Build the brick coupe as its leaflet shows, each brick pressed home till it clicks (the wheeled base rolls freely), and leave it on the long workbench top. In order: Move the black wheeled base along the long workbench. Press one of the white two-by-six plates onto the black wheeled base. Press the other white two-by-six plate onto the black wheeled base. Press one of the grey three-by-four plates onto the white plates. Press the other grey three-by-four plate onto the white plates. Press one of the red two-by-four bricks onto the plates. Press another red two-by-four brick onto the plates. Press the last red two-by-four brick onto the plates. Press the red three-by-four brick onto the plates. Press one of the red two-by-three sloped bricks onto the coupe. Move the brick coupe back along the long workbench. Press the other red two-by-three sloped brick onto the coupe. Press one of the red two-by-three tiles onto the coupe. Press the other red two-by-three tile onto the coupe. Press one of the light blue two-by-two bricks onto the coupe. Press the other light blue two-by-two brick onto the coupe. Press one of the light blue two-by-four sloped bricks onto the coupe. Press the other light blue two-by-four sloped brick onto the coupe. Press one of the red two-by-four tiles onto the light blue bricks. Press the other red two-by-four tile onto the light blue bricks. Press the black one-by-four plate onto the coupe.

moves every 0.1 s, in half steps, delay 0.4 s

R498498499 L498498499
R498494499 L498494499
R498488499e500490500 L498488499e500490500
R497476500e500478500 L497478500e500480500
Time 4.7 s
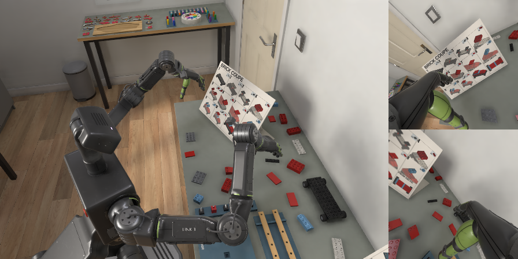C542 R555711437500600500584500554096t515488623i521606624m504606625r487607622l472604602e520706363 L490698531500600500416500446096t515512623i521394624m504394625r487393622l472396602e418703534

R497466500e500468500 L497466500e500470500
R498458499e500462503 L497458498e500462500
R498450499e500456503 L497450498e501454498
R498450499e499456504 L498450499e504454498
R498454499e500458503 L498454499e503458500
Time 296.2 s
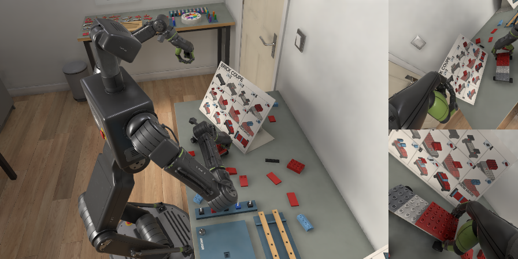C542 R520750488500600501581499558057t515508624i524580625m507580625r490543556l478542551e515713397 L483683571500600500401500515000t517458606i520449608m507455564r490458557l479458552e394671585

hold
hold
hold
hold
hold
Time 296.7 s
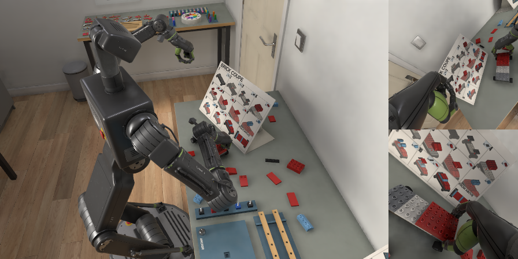C542 R520750488501600501581499558057t515508624i524580625m507580625r490543556l478542551e515713397 L483683571500600500401500515000t517458606i520449608m507455564r490458557l479458552e394671585

hold
Rt502537493i498484498m499484496
R500500497t500511500i499495500m500495500
R500502497t500499500i500501500m500501500
Rt500497500i500503500m500503500
Rt500495499i500505500m500505500
Rt500489499i500514500m500514500r500500503l500499501
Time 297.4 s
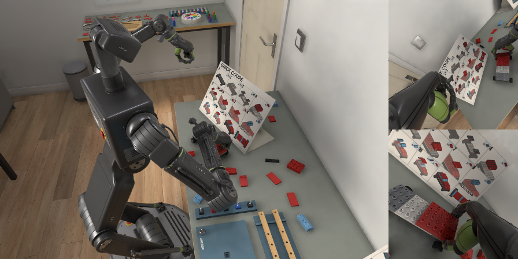C542 R520750487501600501581499558057t515508624i524581625m507581625r490543556l478542551e515713397 L483683571500600500401500515000t517458606i520449608m507455564r490458557l479458552e394671585

Rt500494500i500509500m500510500r500498506l501498505
Rt500499500i500504499m499504500r500496505l500498504
Rt500503501i500499500r500498505l501499505
Rt500503500r500499504l501499504
R500494497t500502500r500501503l501499504
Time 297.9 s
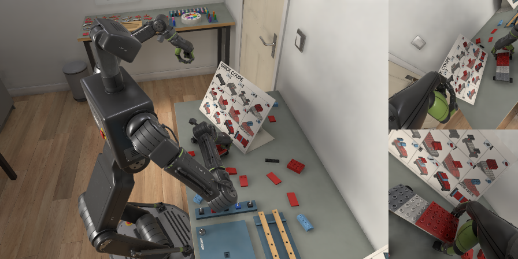C542 R520751487501600501581499558072t515501624i524589626m507588625r490543557l478542551e515713397 L483683571500600500401500515000t517458606i520449608m507455564r490458557l479458552e394671585

R500482497r500500502l500500502
R501472498l500500501
R500466500
R501466498
R500478497
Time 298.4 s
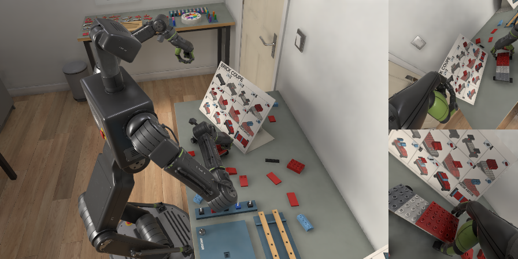C542 R520750487501600501581499558076t515501624i524593626m506593625r490540565l479539558e515713397 L483683571500600500401500515000t517458606i520449608m507455564r490458557l479458552e394671585

hold
hold
hold
Ri499501500m500498500
Rt500496500i497504500m499484496
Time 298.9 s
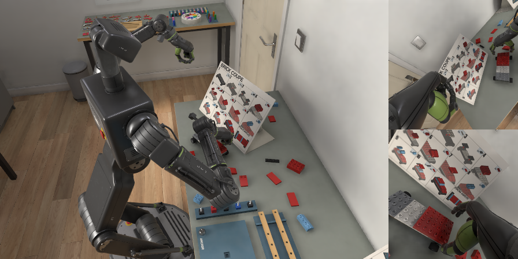C542 R520743487501600501581499558076t515501624i524592626m506593625r490540566l479539559e517712399 L483683571500600500401500515000t517458606i520449608m507455564r490458557l479458552e394671585

Rt500491500i494509499m499465482
Rt500489499i493511498m500457460
Rt500491499i494508498m501471457
Ri497504499
hold
Rm500500496
Rm500500498
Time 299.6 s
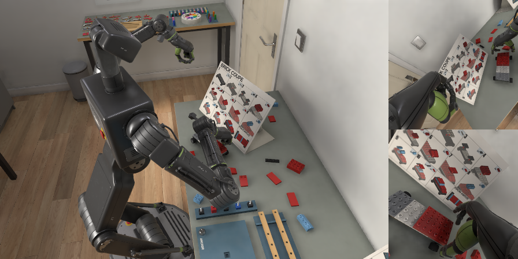C542 R520743487501600501581499558070t515493624i518602625m505555604r490540566l479539559e517712399 L483683571500600500401500515000t517458606i520449608m507455564r490458557l479458552e394671585

Rt500501500i500499500
R512494494t500511502i500488502
R534488488500498500500t500515501i500487501
R560486483500496500500t500513498i500485495
R584490478500494500500t500510493i500487489
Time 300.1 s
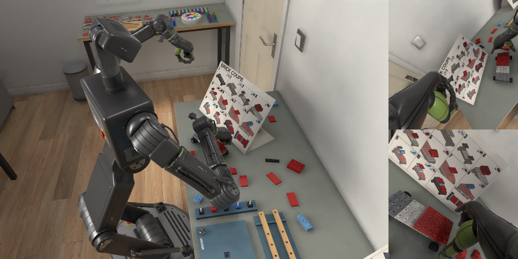C542 R520743487501600501581499558072t515488623i515606624m506544574r490540566l479539559e517712399 L483683571500600500401500515000t517458606i520449608m507455564r490458557l479458552e394671585

R598494474499492502500t501511486i501487484
R603494473502492501500t501510485i501490488
R603496473502492501500t501510489i500497494e517460470
R603496473500492500500t500505495i500498499
R603496473501494498500i500498500
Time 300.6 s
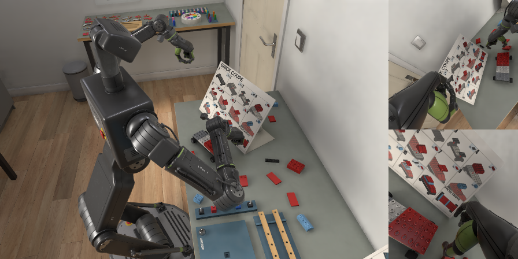C542 R535741484500600500579499561041t515507620i515582617m506544574r490540566l479539559e520706393 L483683571500600500401500515000t517458606i520449608m507455564r490458557l479458552e394671585

R604498476501494498500t500502499
R603500477500492500500t500506499i501495498m500500498r500500498l500500498
R601500476500492500500t500502500i500497499m500500499r500501500l501500500
R599500475501494498500t500499500i500501500m500500501r500500501l500500501
R601502473500494497500
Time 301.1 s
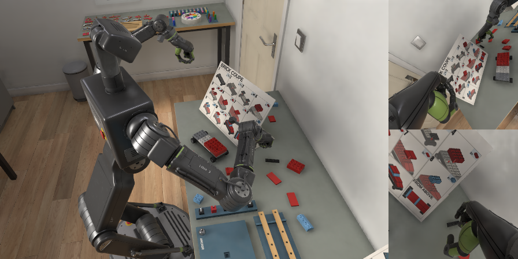C542 R564741477499600500575500567025t516518606i516574608m506544574r490540566l479539559e524697387 L483683571500600500401500515000t517458606i520449608m507455564r490458557l479458552e394671585

R597508475498492499500m500500501
R593514477500492500500
R566524482
R530536490500498497500
R508530496
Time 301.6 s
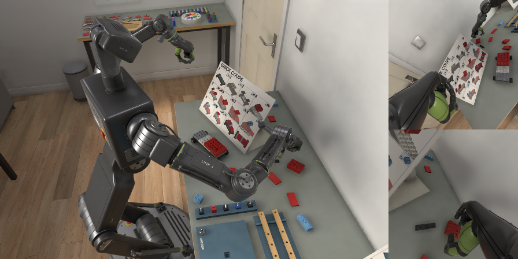C542 R593742471499600500570501572023t516520606i517573607m506544574r490540566l479539560e529692392 L483683571500600500401500515000t517458606i520449608m507455564r490458557l479458552e394671585

R498514499
hold
hold
hold
hold
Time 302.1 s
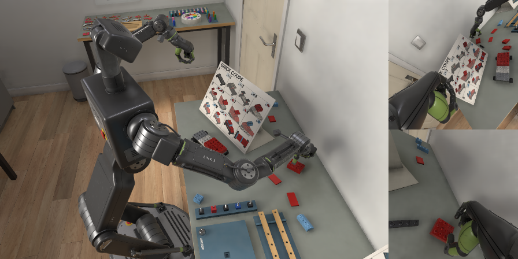C542 R605749468499600500567501574024t516520606i517574607m506544574r490540566l478539560e531692403 L483683571500600500401500515000t517458606i520449608m507455564r490458557l479458552e393671585

hold
R497496500
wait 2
R497500498
R497514498500498500500
R496528495500496500500
R496538495
R498540496501498498500
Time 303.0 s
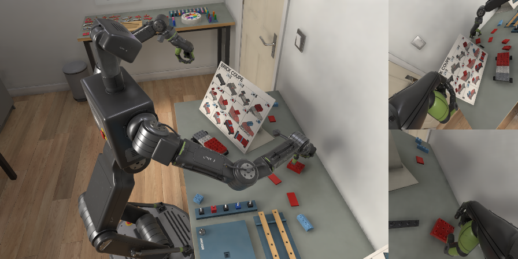C542 R605749468499600500567500574024t516520606i517574607m506544574r490540566l478539560e531693403 L483683571500600500401500515000t517458606i520449608m507455564r490458557l479458552e393671585

R497536498
R497524498
R497512498
hold
hold
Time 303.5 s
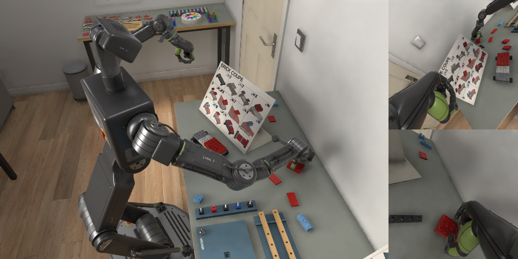C542 R605757467500600500566500576024t516520606i517574607m506544574r490540566l478539560e530696405 L483683571500600500401500515000t517458606i520449608m507455564r490458557l479458552e393671585

hold
R501502498i499501501
R504502501
R503502500t500500501i499501502
Ri499502502
hold
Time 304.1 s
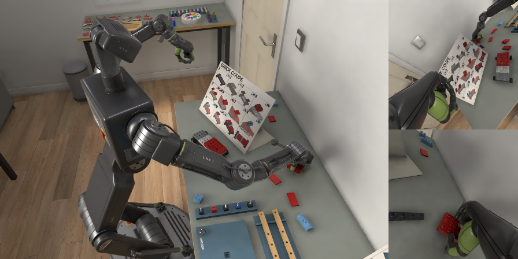C542 R605761468500600501566499576024t516520606i517574607m506544574r490540566l478539560e529697406 L483683571500600500401500515000t517458606i520449608m507455564r490458557l479458552e393671585

Ri500500499
Rt501504500i501494499
hold
R498500499t500501501i500499500
Rt499502500i500497499m500500499r500500499l500500499
Rt500505499i501494497m500500497r500500497l501500497
Rt500508498i501492496
Ri501492497m500500497r500500497l501501497
